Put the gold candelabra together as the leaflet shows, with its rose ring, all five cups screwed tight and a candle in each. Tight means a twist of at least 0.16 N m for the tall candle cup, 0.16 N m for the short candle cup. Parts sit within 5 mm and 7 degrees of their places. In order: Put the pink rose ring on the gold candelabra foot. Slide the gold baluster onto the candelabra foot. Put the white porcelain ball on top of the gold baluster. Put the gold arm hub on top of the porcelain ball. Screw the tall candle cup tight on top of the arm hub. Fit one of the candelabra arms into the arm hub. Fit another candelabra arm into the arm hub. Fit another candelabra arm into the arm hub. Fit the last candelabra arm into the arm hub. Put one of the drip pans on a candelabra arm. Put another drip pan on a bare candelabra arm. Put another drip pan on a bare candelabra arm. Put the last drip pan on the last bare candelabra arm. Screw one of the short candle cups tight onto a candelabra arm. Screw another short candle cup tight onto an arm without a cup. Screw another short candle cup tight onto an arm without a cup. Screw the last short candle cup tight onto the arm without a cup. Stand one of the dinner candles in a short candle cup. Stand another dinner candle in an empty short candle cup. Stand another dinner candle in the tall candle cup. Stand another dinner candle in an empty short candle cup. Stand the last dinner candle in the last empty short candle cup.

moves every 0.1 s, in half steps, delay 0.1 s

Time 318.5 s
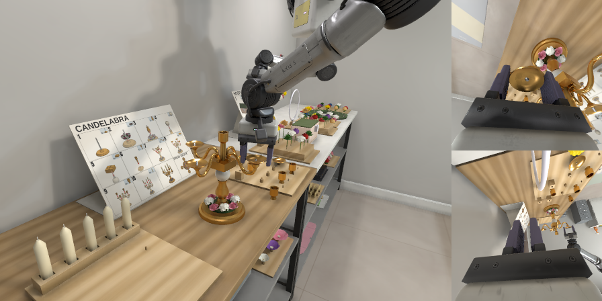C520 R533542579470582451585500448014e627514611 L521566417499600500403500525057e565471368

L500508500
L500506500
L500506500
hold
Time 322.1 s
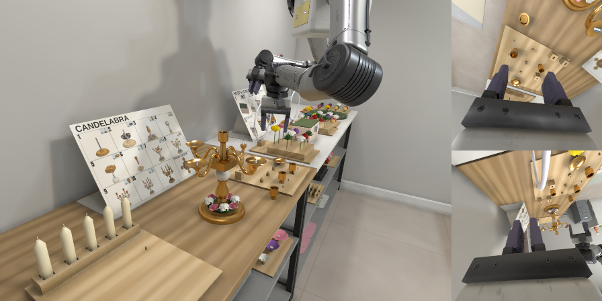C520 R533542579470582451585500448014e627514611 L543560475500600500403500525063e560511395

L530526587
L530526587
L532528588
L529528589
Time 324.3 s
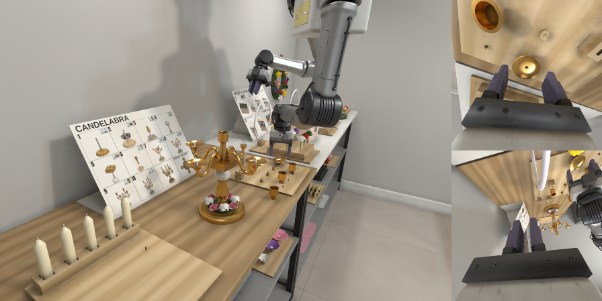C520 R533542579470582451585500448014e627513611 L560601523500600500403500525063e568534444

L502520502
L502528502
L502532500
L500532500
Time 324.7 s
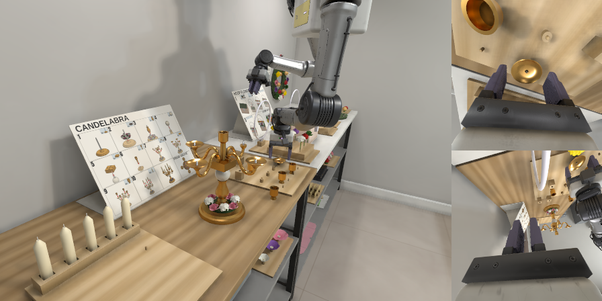C520 R533542579470582451585500448014e627513611 L561606524500600500403500525068e568535446

L500524500
L500516500
hold
hold
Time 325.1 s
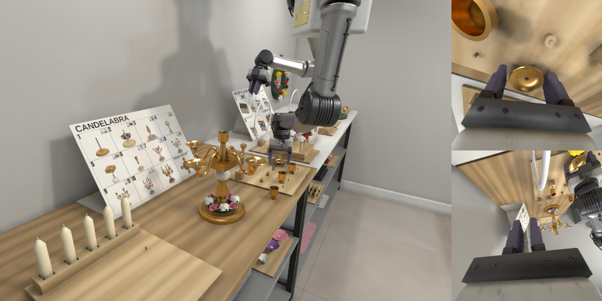C520 R533542579470582451585500448014e627513611 L561610523500600500403500525068e568535447

hold
L500500500500500500494
hold
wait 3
L500500500500500500494
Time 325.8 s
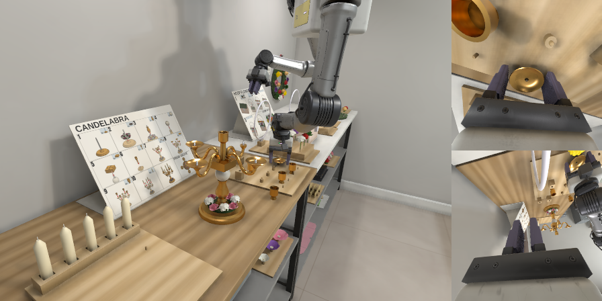C520 R533542579470582451585500448014e627513611 L561610523500600500403500525062e568535447

hold
L500500500500500500494
hold
L500500500500500500494
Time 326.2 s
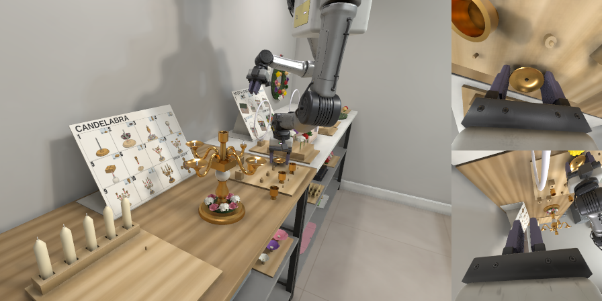C520 R533542579470582451585500448014e627513611 L561610523500600500403500525057e568535447

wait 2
L500490500
L500478500
L500456502
L500438500
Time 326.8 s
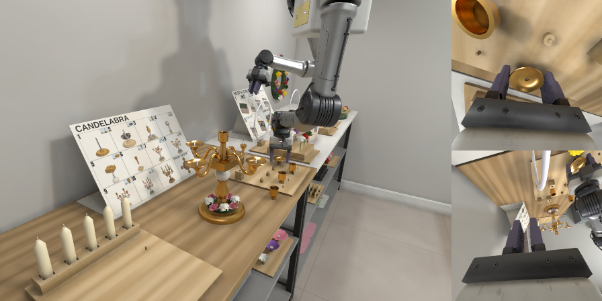C520 R533542579470582451585500448014e627513611 L561605524500600500403500525057e568535446

L495422493e490496474
L490416482
L479418467
L469426451
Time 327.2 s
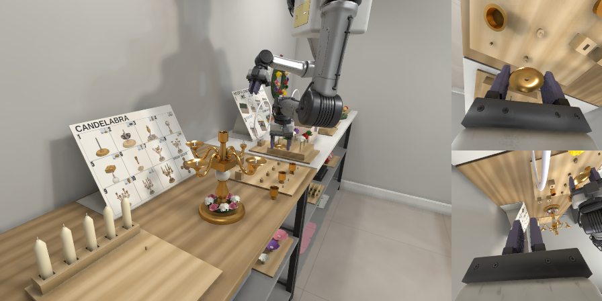C520 R533542579470582451585500448014e627514611 L559589520500600500403500525057e566534439

L462434442
L459438437
L457440435
L457440433
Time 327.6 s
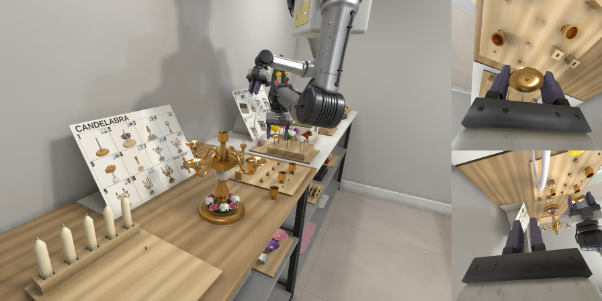C520 R533542579470582451585500448014e627514611 L551576508500600500403500525057e562530427

L457442435
L457444435
L457448435
L456452431
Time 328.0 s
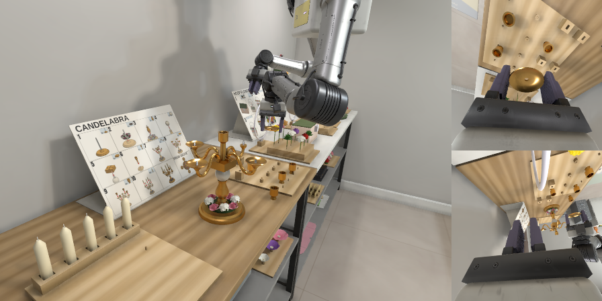C520 R533542579470582451585500448014e627514611 L542564495500600500403500525057e557523414

L450460428
L446466425
L444472425
L447474423
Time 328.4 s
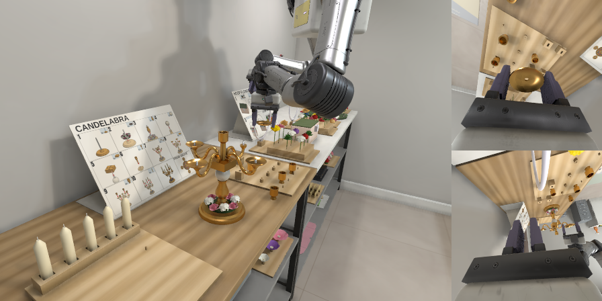C520 R533542579470582451585500448014e627514611 L532557480500600500403500525057e553514401

L445478423
L445480423
L447496423
L451514424
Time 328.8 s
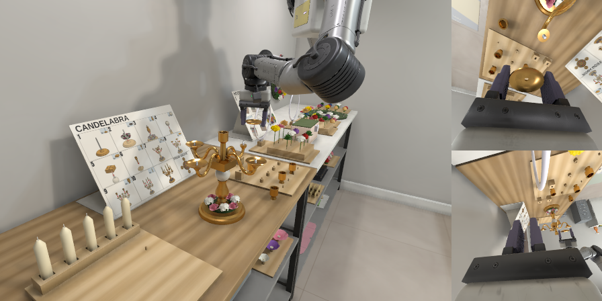C520 R533542579470582451585500448014e627514611 L521553464500600500403500525057e552502389

L462534440
L474544460
L488542482
L497532493
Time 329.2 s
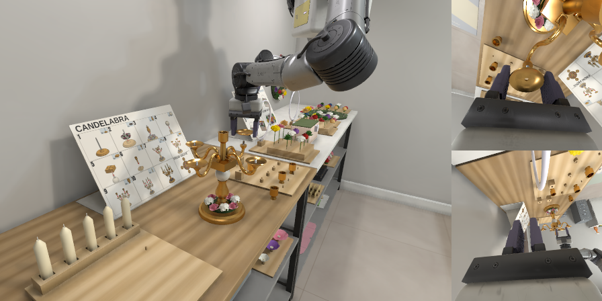C520 R533542579470582451585500448014e627514611 L515561455500600500403500525057e554498385

L502516498
L502506500
hold
hold
hold
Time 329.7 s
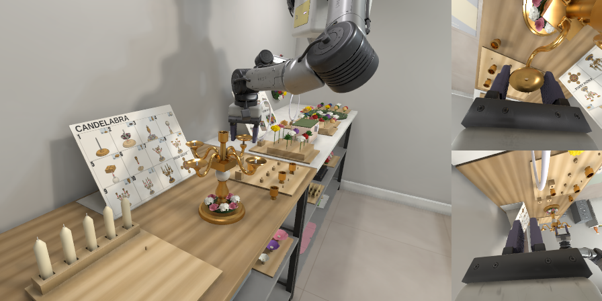C520 R533542579470582451585500448014e627514611 L515563455500600500403500525057e554498385

hold
L498500500
L498502502
L498504502
L498504502
L498506502
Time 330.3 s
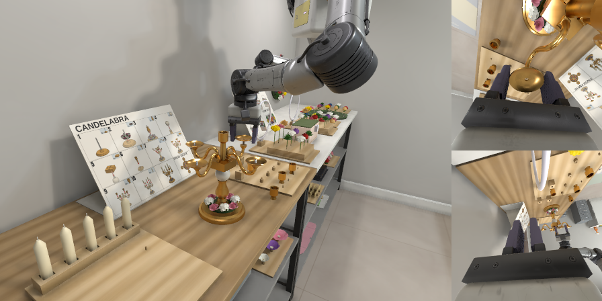C520 R533542579470582451585500448014e627514611 L515564455500600500403500525057e554499386

L500506502
L502508502
L502508500
L500508500
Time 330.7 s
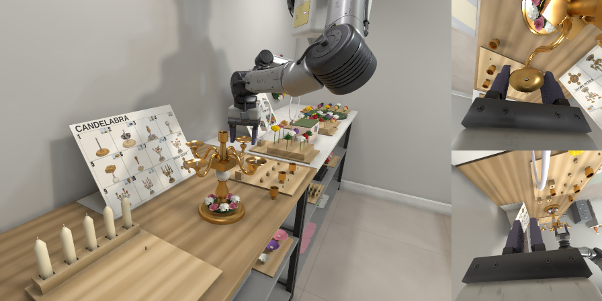C520 R533542579470582451585500448014e627514611 L515565455500600500403500525057e554499386

L498506500
L500508500
L500508498
L500508498
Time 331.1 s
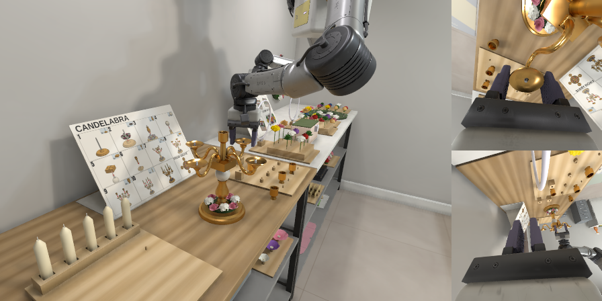C520 R533542579470582451585500448014e627514611 L515567455500600500403500525057e554500387

L500506500
L500506500
L500506500
hold
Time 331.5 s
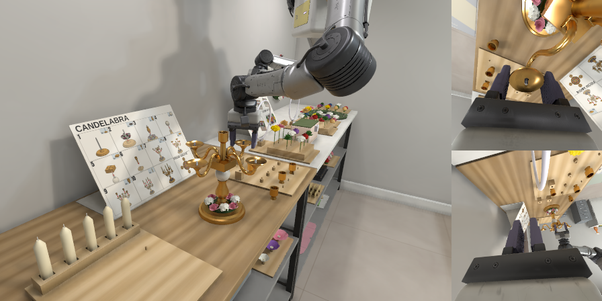C520 R533542579470582451585500448014e627514611 L515568455500600500403500525057e554500387

L500500500
hold
hold
L500500500
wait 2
L500500500500500500514
L500500500500500500507
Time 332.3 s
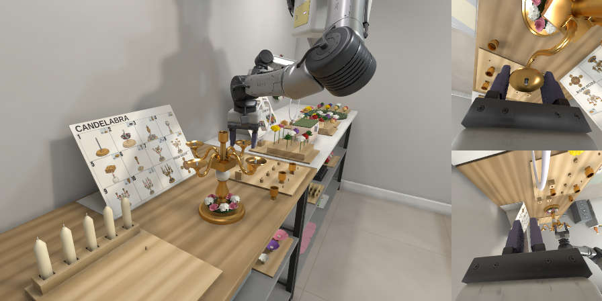C520 R533542579470582451585500448014e627514611 L515568455500600500403500525057e554500387

hold
hold
hold
hold
